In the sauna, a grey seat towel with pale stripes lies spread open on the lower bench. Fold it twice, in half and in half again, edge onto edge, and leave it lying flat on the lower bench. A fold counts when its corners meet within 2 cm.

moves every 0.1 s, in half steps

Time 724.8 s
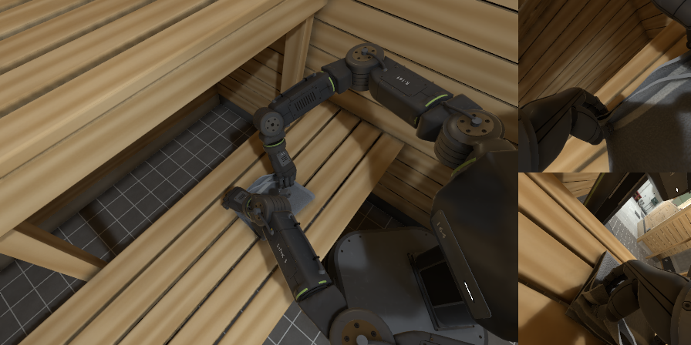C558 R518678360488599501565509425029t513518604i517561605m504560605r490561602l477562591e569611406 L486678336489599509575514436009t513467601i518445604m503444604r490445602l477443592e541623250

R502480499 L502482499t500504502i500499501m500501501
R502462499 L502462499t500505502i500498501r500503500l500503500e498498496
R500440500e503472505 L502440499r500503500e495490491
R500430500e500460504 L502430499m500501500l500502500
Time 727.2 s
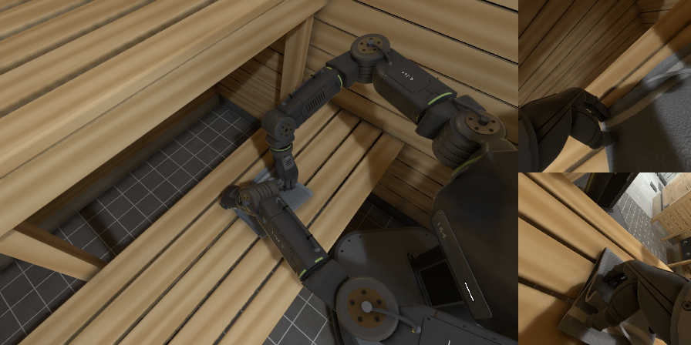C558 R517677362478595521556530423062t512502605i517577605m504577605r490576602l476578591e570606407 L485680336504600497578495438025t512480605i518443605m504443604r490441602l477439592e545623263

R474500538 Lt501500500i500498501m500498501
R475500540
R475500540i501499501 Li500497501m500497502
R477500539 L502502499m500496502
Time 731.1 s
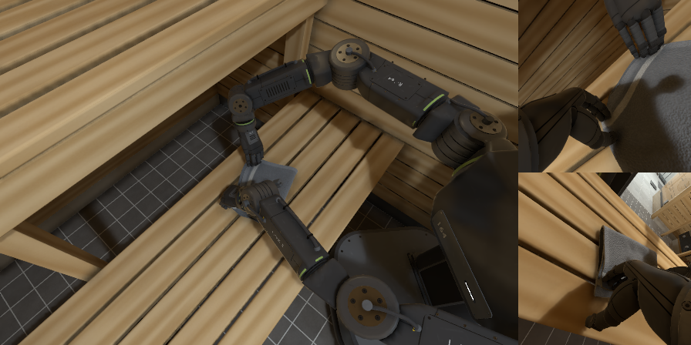C558 R492678384478595521556530423062t512502605i518577605m503577605r490577602l476578591e555604397 L485680337504600497578495438027t512480605i518441605m503441606r490441602l477439592e546623264

hold
Rm500499500 Lm500496501
Li500499500
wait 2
R500486500 L504486498
R502466495 L505466497t501502500
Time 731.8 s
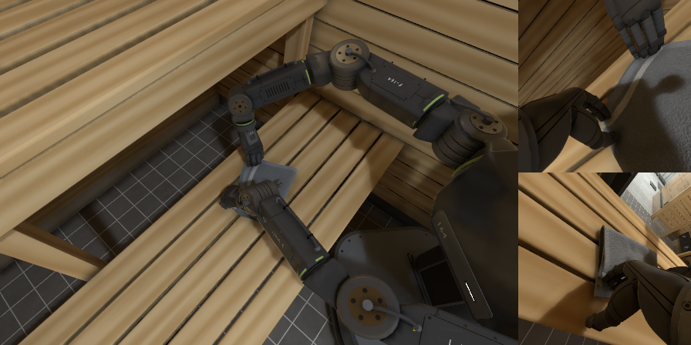C558 R492678384478595520557529423062t512502605i518577605m503577605r490577602l476578591e555604397 L485680337504600497578495438027t512481604i518441605m503441605r490441602l477439592e546622263

R505436475 L514434493i499500501
R510412450 L526412485m500498500
R512414435e507454505 L533412481t500499500i500501500m500502499e468458442
R514434435e502460499 L534432478t500498500m500503499e475466450
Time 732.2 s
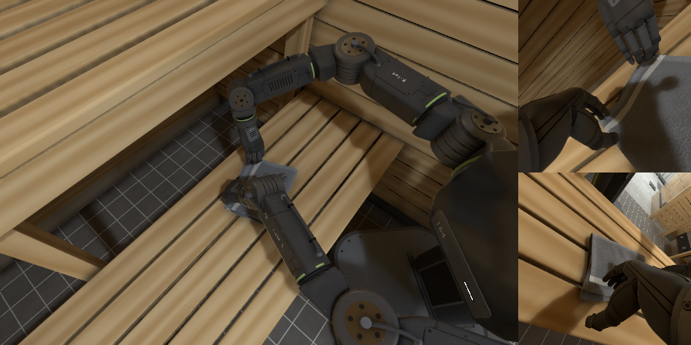C558 R493667378478595521556530423061t513502605i518576605m503576605r490577602l476578591e557600399 L488669335504600497578495438030t513482604i517440606m503438606r490441602l477439592e542618256

R509462453 L526460485m500503499e485478470
R506482472500500500500
R503492489
R503496496 L504496498
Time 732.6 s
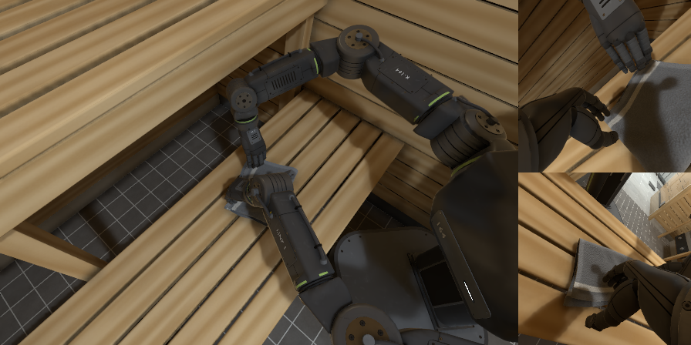C558 R494662372477595521556531423061t513502605i518576605m503576605r490577602l476578591e557596399 L491664333504600497578495438027t513480604i518441606m503441605r490441602l477439592e540615252

hold
hold
R502498499500508500500t500502500i500497500m500497500r500498500l501494501
R502498499497520499500t500508500i500491500m500491500r500492500l501488501
R500498500496532497500t500512500i500488500m500488500r500488500l500486501
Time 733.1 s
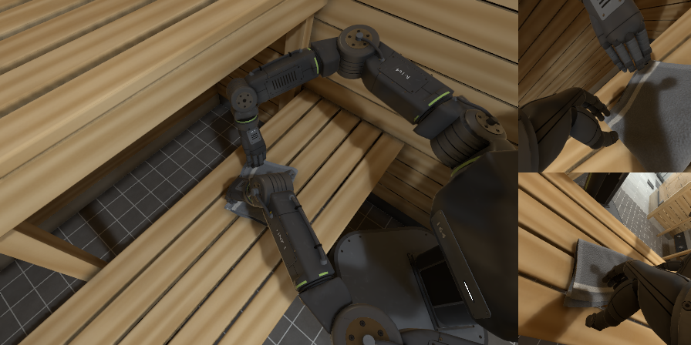C558 R494662372478595522554530421056t513504605i518573605m503573605r490574602l477572592e557596399 L491664333504600497578495438027t513480604i518441606m503441605r490441602l477439592e540615252

R500500500496542497500t500511500i500488500m500488500r500488500l500488500
R498500501494548496500t500510500i500488500m500488500r500488500l500496500
R498500501494550496500t500510500i500495500m500495500r500495500l500496500
R499502503494552496500t500503500i500495500m500495500r500495500
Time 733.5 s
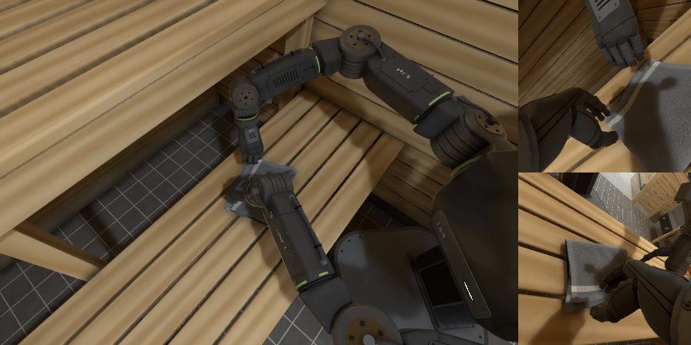C558 R494663373485596523534527410029t513517605i518559605m503559605r490560602l477561592e559597400 L491664333504600497578495438027t513480604i518441606m503441605r490441602l477439592e540615252

R499502503495552498500t500504500r500497500
R497504504495552498500t500502499m500499500e513498509
R497504504494552496500t501508498i500496499m500498499
R498504505494552496500t500502500i500499500m500499500
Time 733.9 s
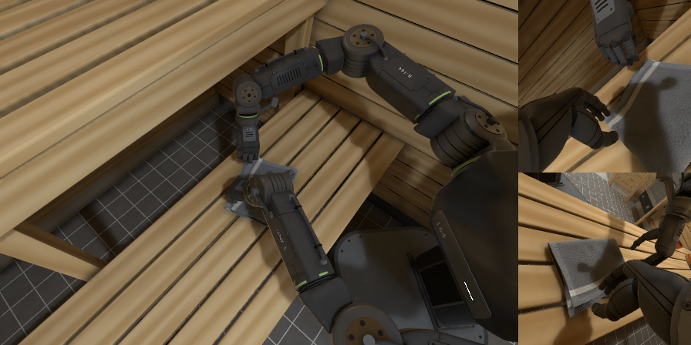C558 R494663373494597523509524403022t513522604i518556605m503557605r490557602l477559592e561597402 L491664333504600497578495438027t513480604i518441606m503441605r490441602l477439592e540615252

R498506505494552496500t500505499i500497499m500498499
R498508505494552496500t499498501i500502501m500500501
R498508505495552498500
R498508505495552498500t500497501
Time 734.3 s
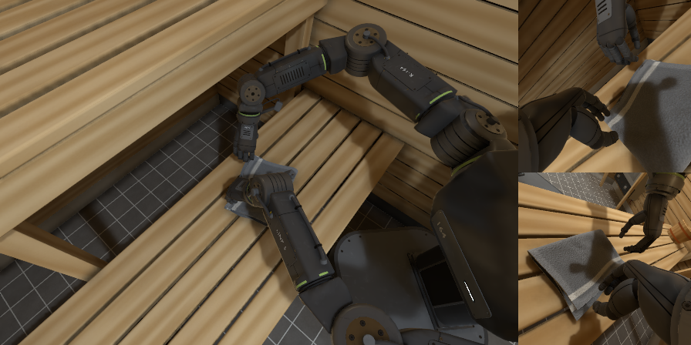C558 R493665374502598521482521404020t513523604i518556606m503556605r490557602l477559592e564598403 L491664333504600497578495438027t513480604i518441606m503441605r490441602l477439592e540615252

R498510505495550498500
R499510507494550496500
R499512507494552496500
R500512504494552496500
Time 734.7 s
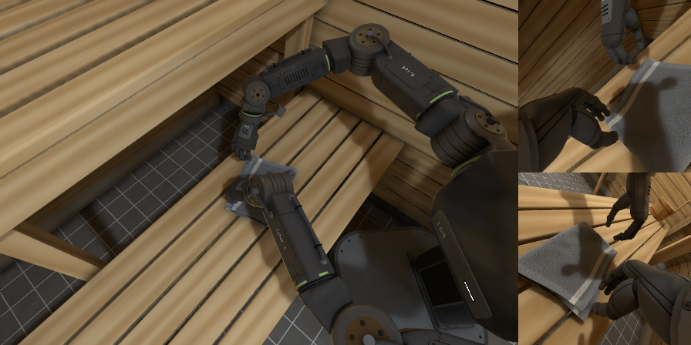C558 R493667375509598516457518412022t513522605i518557606m503556606r490557602l477559592e566599405 L491664333504600497578495438027t513480604i518441606m503441605r490441602l477439592e540615252

R500514504495552496500e514500506
R500514504494552496500e512496505
R498514505495552498500e510500506
R500516504495552498500e513506507
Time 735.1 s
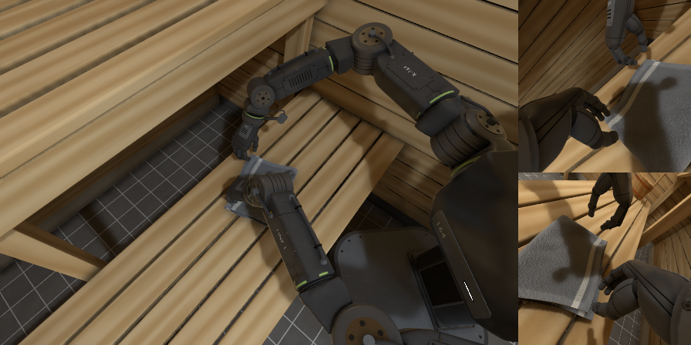C558 R493669376515598510434517427022t513522605i518557606m503556606r490557602l477559592e569599406 L491664333504600497578495438027t513480604i518441606m503441605r490441602l477439592e540615252

R500516504495552498500e513510507
R500518504494550496500e513512507
R499516503494550496500e509508504
R501518502494552496500
